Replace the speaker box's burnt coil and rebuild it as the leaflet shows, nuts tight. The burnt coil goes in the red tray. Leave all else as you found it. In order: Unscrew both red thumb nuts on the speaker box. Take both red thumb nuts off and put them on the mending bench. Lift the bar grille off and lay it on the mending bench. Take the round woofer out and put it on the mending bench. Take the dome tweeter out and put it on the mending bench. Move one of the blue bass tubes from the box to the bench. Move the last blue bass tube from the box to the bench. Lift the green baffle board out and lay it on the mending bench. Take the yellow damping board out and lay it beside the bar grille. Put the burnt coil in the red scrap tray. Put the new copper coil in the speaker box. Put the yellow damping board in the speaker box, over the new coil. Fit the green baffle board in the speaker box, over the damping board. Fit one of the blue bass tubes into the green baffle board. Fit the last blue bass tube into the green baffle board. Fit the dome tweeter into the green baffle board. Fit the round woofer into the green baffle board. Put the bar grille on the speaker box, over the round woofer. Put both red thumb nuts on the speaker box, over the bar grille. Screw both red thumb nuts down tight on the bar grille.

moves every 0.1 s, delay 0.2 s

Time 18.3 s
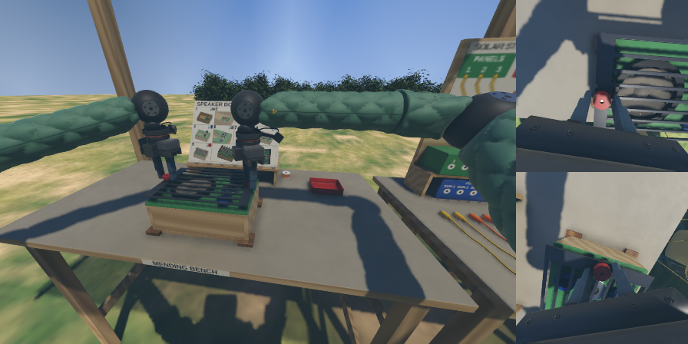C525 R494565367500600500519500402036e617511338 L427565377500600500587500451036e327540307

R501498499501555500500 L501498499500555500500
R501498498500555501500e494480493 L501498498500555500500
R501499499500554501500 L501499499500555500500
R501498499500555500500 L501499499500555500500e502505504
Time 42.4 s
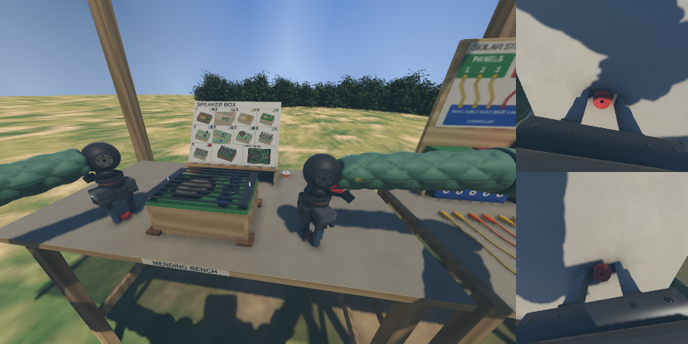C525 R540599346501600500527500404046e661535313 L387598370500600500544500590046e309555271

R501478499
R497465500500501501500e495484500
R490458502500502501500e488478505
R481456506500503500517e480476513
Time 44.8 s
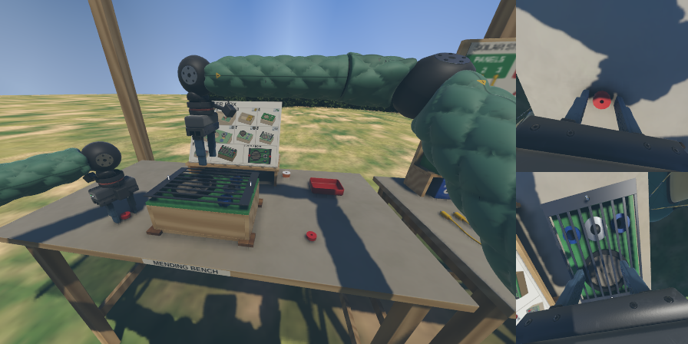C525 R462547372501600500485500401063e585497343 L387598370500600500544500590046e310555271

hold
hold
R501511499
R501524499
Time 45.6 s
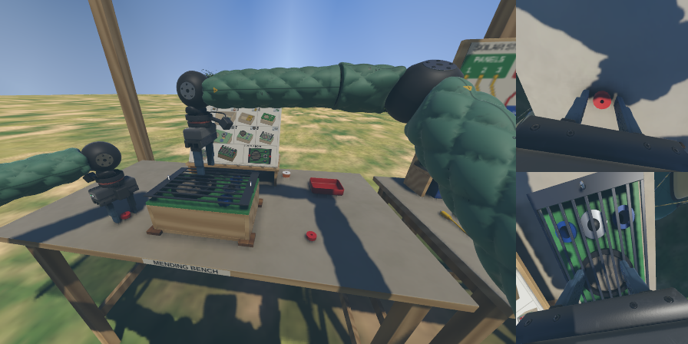C525 R461558372500600500484501401063e585502345 L387598370500600500544500590046e310555271

R501515499
R501510499
hold
hold
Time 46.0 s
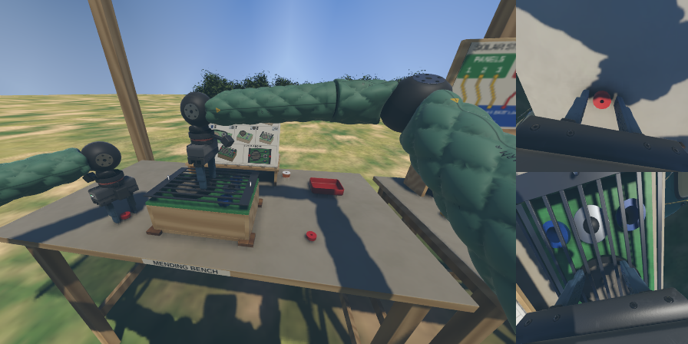C525 R461567372500600500484501401063e585506347 L387598369500600500544500590046e310555271

R501498499500499501473
hold
R501499499500500500500
hold
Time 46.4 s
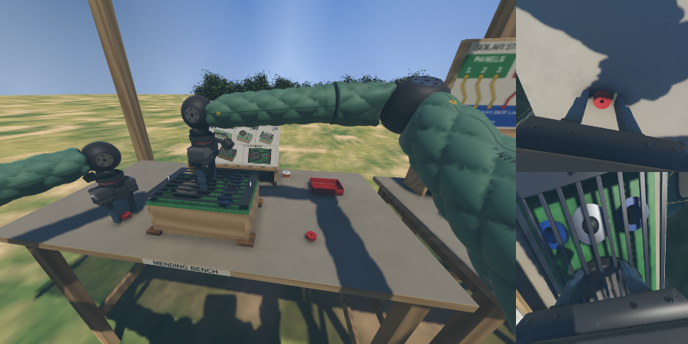C525 R461568372500600500485500401062e586506347 L387598370500600500544500590046e310555271

hold
hold
R501487499e494496499
R501474499e494490497 L501495499
R501461498e494486495 L501482499
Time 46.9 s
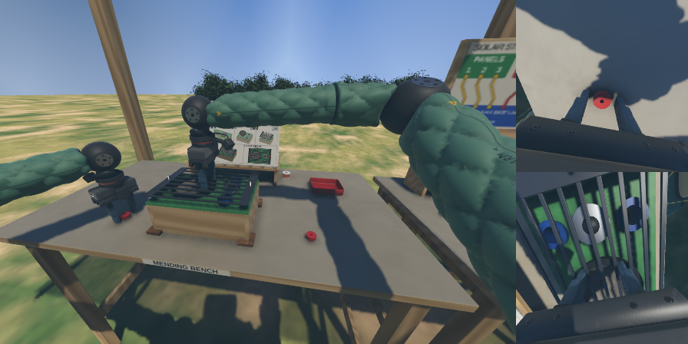C525 R461568372500600500485500401054e586506347 L387598370500600500544500590046e310555271

R505455498e497485493 L502467498
R519457500e510488492 L508456497501504500500
R535465501e524493491 L515452495500510501535
R547480502e534501492 L522459494500515501500
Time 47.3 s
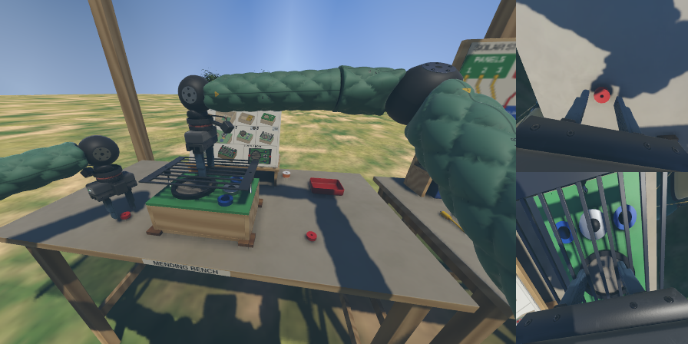C525 R463552372500600500485500401054e588498342 L388589369500600500545500590046e311553272

R552492503e539507492 L526469494500518500500
R553500504e540510492 L526477494500519500500
R552504503e540511490 L526482494500519500500
R552506502 L526485495499519500500e508488519
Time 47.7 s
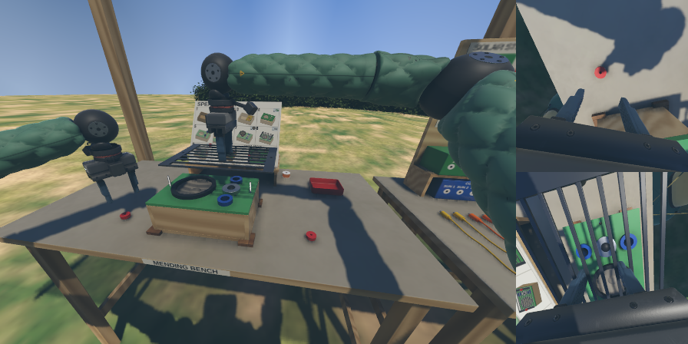C525 R482545373500600501485500401054e606499337 L397574367500600501564500577081e313548279

R551506502 L526486496499519500500e509490521
R552507503 L526487497500519500500e509490520
R553508503 L526489498500519500500e510493522
R551508502 L525489499500519500500e511492522
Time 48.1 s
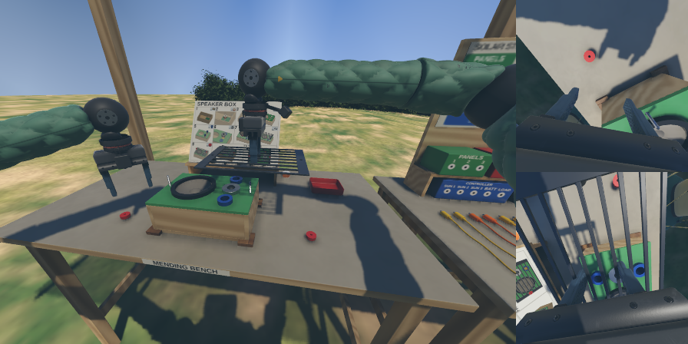C525 R505549375500600500485500401054e626503330 L408568365500600500583500555081e316543286

R551509503 L526490499500519500500
R551512503 L526489500500519500500
R549517503 L526490502500519500500
R544525502e529522485 L526490503500519500500
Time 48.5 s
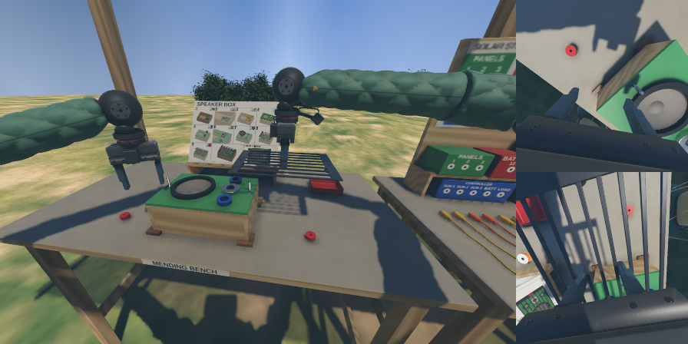C525 R526553376500600500485500401054e642511321 L418564365500600500596500530081e320540295

R537533502e524522488 L526490503500519500500
R522540500e515523496 L525489504500518500500
R510546499e508525503 L525490505500519500500
R503547499e502523507 L525491506500519500500
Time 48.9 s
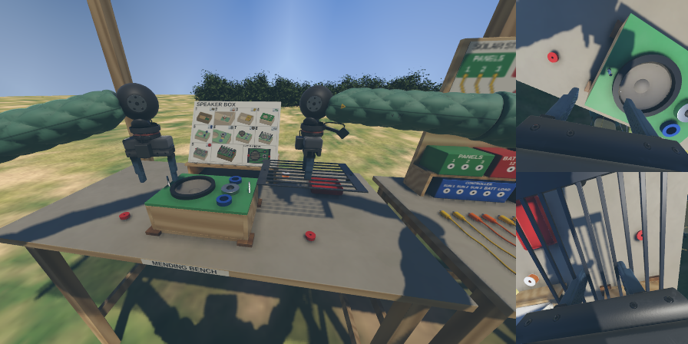C525 R543566378500600500485500401054e654520315 L429560367500600500600500501081e326536304

R501543500 L525492507500519500500
R501536499 L526493508500519500500
R501528498 L525496508500518500500
R501520498 L522501507500516500500e517497521
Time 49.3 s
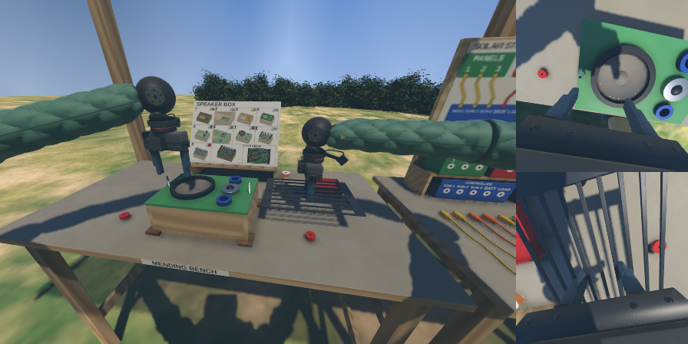C525 R544586378500600500485500401054e655528316 L439557370500600500596500473081e333533313

R500513499 L517506506500513500500
R500505499 L510505503501507500500
hold
hold
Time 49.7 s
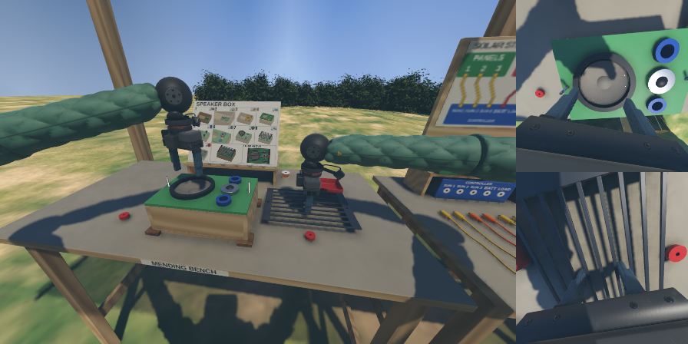C525 R544595377500600500485500401054e655532317 L447558373499600500588500452081e338532319

hold
hold
hold
R501499500
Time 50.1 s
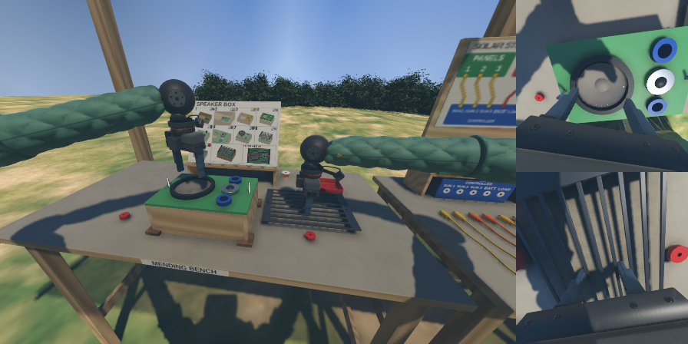C525 R544595377500600500485500401054e655532317 L448559374500600501588501452081e338532319

L500498500
hold
R500498499
hold
hold
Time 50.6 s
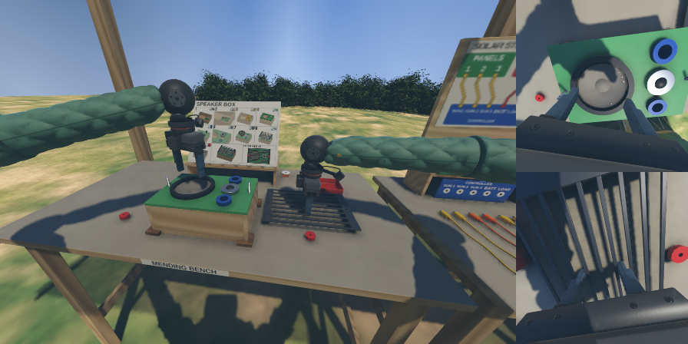C525 R544595378500600500485500401054e655532317 L448559374500600501588501452081e338532319

L501510498500501500500
L501521498
L501524499
L501521499
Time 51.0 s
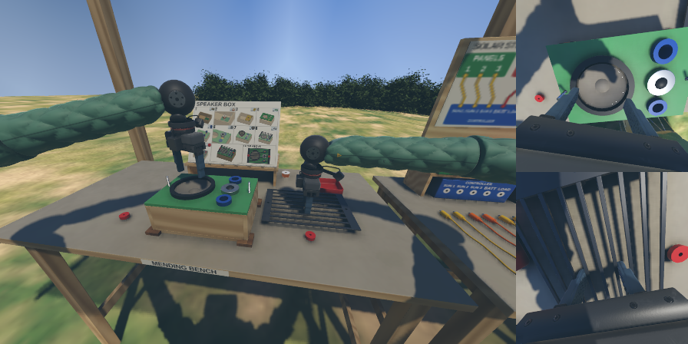C525 R544595378500600500485500401054e655532317 L448562374500600501587501452081e337534319

L501515499
R501499499500500500515 L500510498500500500529
R501499499500500500509
L501498499
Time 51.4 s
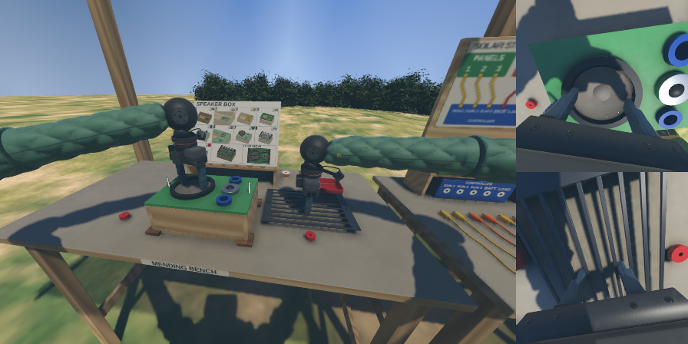C525 R544595378500600500485500401054e655532317 L448570374500600500587500452081e336538319

hold
hold
hold
hold
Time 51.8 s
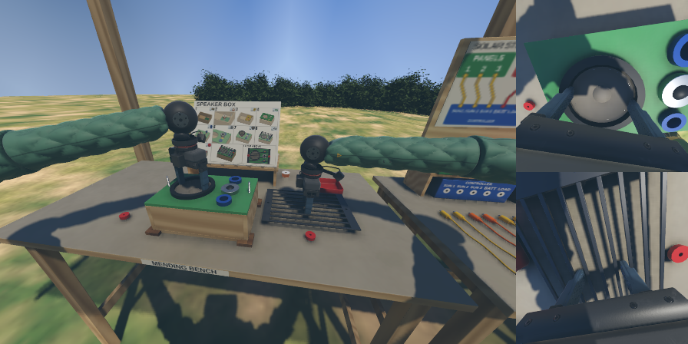C525 R544595378500600500485500401063e655532317 L448571374500600500587500452097e336538319

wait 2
R498485499 L501486499e504493503
R494471498500498500500 L501473499
R485462496500495500500e486483508 L501458498
R476462495500491500510e479481513 L500451497
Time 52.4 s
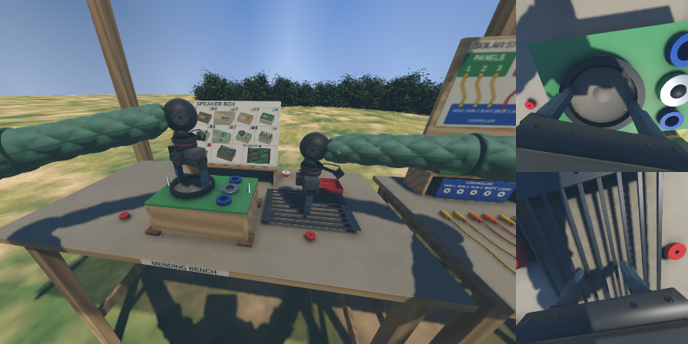C525 R543590377500600500486500401063e654529317 L448567374500600500587500451098e337535319

R467465494500488500500e474483518 L496449495
R462470494500487500500 L489451491
R459474493500486500500 L477465483
R456475493500485500500 L465479475
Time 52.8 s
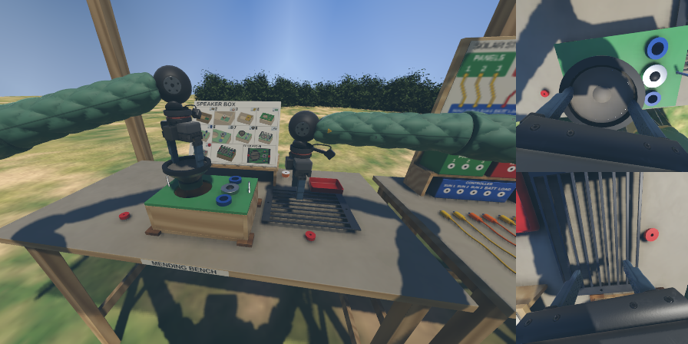C525 R530575376500600500502500400073e645521323 L445547372500600500587500451098e338528318

R455478492500485500500e463490523 L456492472e472511464
R456479492500485500500e463490521 L455499474e471515462
R456480492500485501500e461492521 L454505477e472520461
R456480493500484501500e460493520 L454508480e474522460
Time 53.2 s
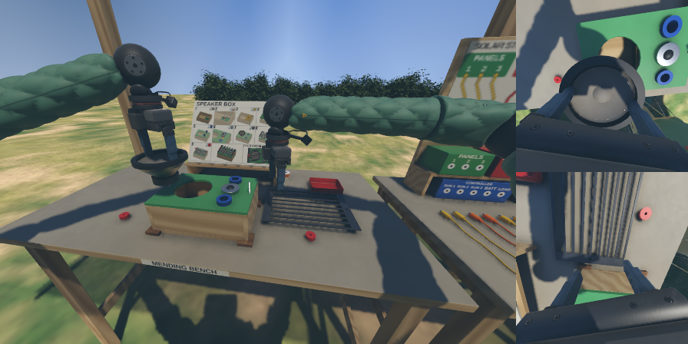C525 R511566373501600500524500403073e630515332 L428543361500600500587500451098e326532302

R457481493500484500500 L453509484e476523460
R457483492500485500500 L451509486e480522461
R461488493500487501500 L451509490e482521462
R467493495500488501500 L452509494e485519464
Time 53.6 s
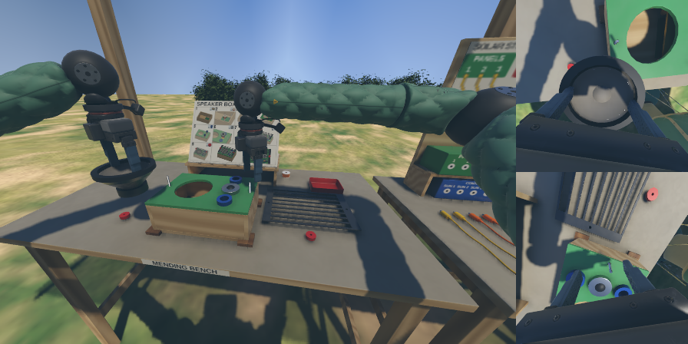C525 R491558371501600500546499411073e614510339 L407549355500600500587500451098e316541284

R476501496501491500500 L452509498
R484507497501494500500 L450510500
R493505498 L452512503
R499501498 L453514506
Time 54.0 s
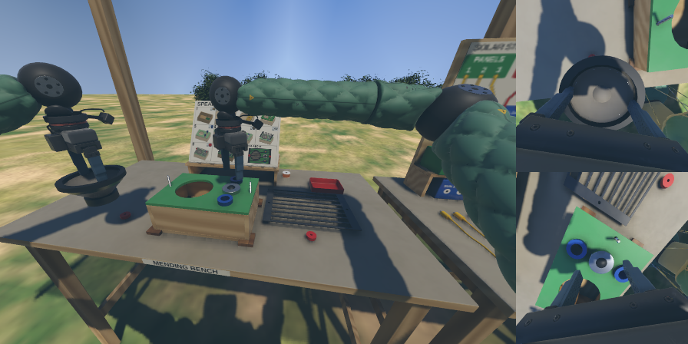C525 R480558369501600500558500419073e604510344 L386555354500600501587500451098e310549268

L455519509
L459524510
L469529509
L479533506
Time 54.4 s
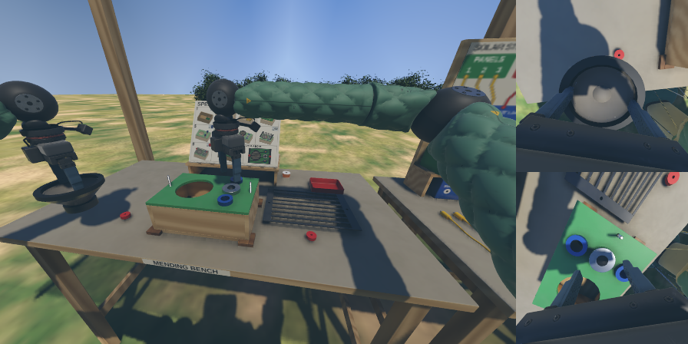C525 R480559369500600500559500419073e604511344 L366564358500600500587500451098e307555257

L491530503
L498525500
L501519499
L502511499
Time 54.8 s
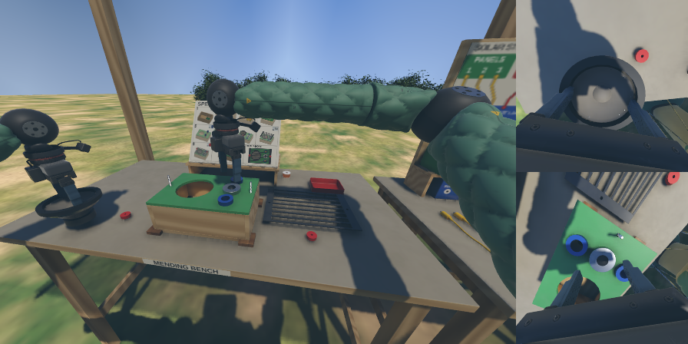C525 R480559369500600500559500419073e604511344 L360579360500600500587500451098e306558251

L502503499
L501498499
hold
hold
R501510499
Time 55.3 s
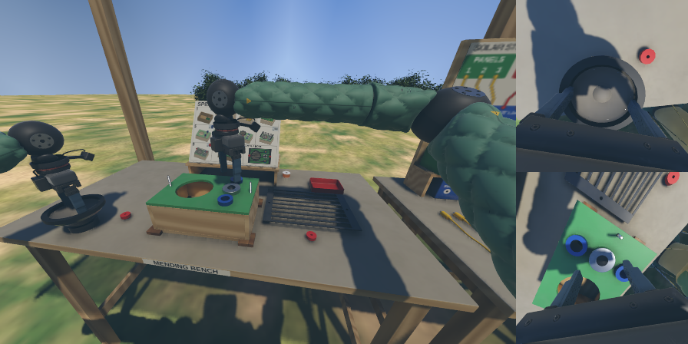C525 R480559369500600500559500419073e603511344 L360583360500600500587500451098e306558250

R501521499
R501524500
R501520500
R501515498 L501498499
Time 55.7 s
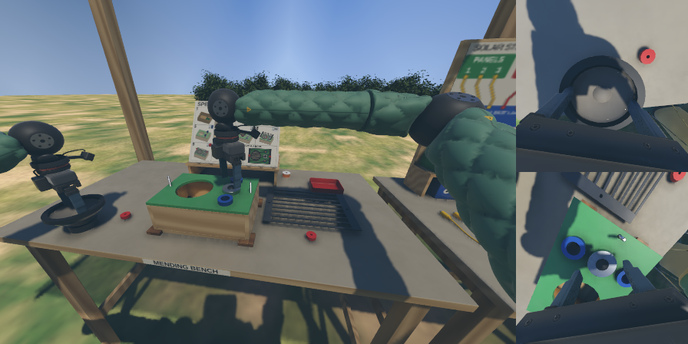C525 R480566370500600500559500419073e604515346 L360583360500600500587500451098e306558250

R501509498
R501503499
hold
R501499499500499500465 L501498499500500500490
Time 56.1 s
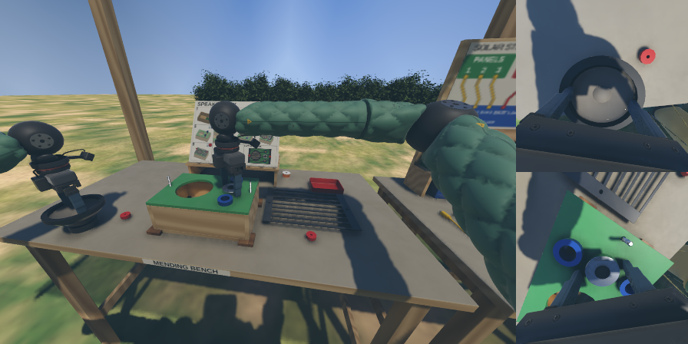C525 R480571370500600500559500419073e604517347 L360583360500600500587500451098e306558250

L501498499500500500490
L501498499500500500490
R501498499 L501498499500500500493
hold
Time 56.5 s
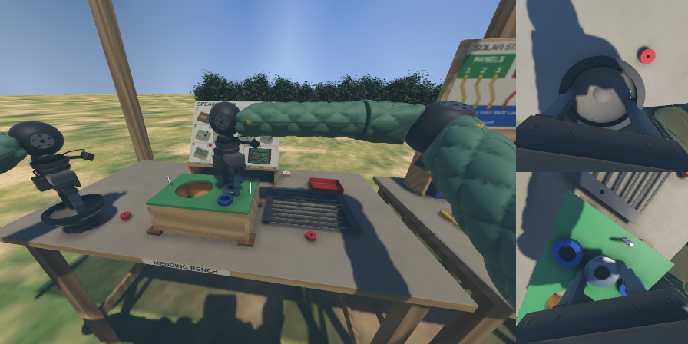C525 R480572370500600500559500419056e604518347 L360583360500600500587500451088e306558251

hold
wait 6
R501497499
hold
hold
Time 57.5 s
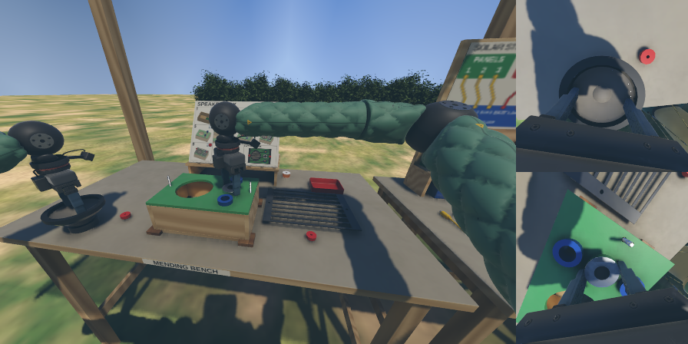C525 R480572370500600500559500419056e604518347 L360583360500600500587500451081e306558250

hold
R501487498 L503483500
R502475498 L506468500
R504464494e498484495 L519461502500502500500
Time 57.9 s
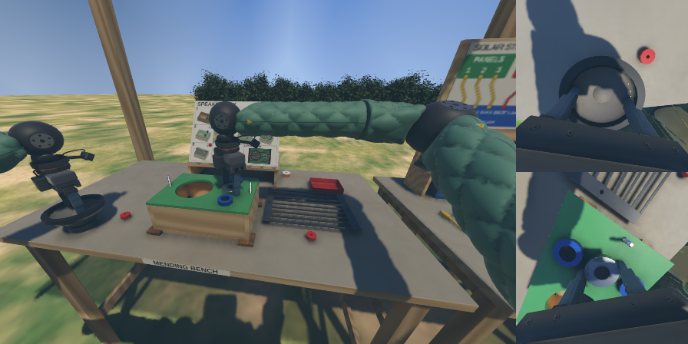C525 R480570369500600500559500419056e604517346 L361580360500600500587500451081e306558251

R508461487e502482492 L533464505500503500477
R517470476e513487490 L543472508500504500500e508485538
R526485467e523495489 L548481509500505500500
R533497464e530501488 L551487510500505500500
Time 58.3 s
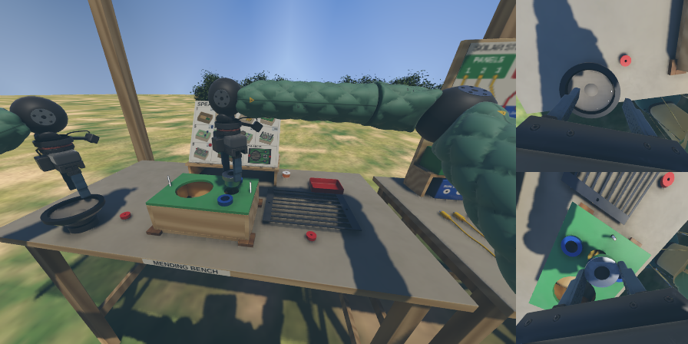C525 R483556364500600501559500419056e608509342 L373566363500600500585500448057e308553263

R537506465e534506487 L552492509500505500500
R538513470499501500500e535511487 L551493510500505500500
R541516473e538515486 L553494510500506500500
R542520479e538518485 L552494509500506500500
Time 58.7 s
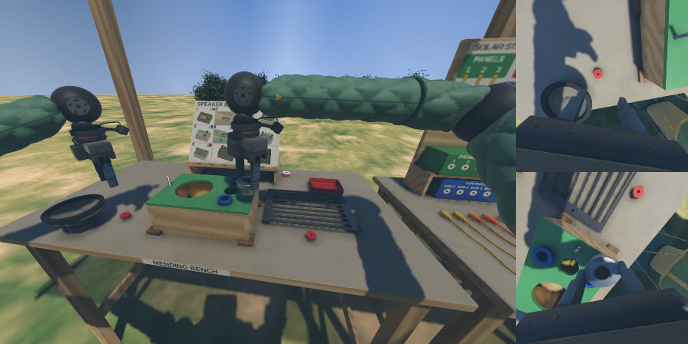C525 R496557351500600501559501419056e619509337 L392562366500600501582501442058e312548275

R542524483e538520484 L553494509500506500500
R537529488e533524487 L552494510500505499500
R532534491e530526489 L553494510500505499500
R521538495e518527496 L552494510500505500500
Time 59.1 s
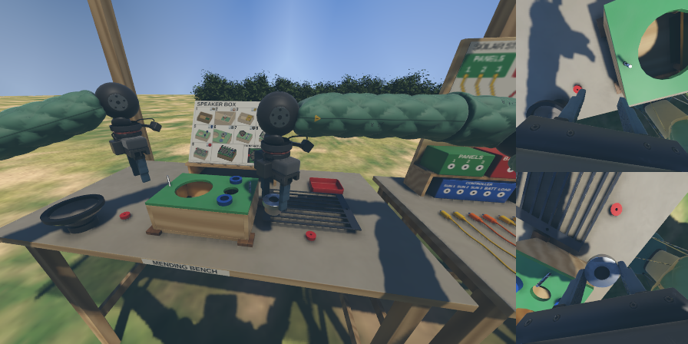C525 R514569342500600500559500419056e639518327 L417560372500600500576500435058e321540297

R510538498e507525503 L552494510500505500500
R503533499e501521506 L551494510500505499500
R500528498e500517506 L553494509501506499500
R501519498 L553493509501506500500
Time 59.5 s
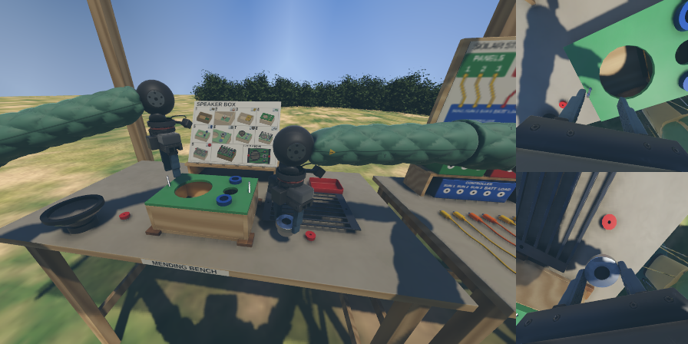C525 R520584341500600500559500419056e644525326 L436559376500600500571500430058e330536310

R501512498 L553493509500505500500
R501505499 L553495509500505500500
R500500499 L551496509501505500500
L546498508501505499500e537493530
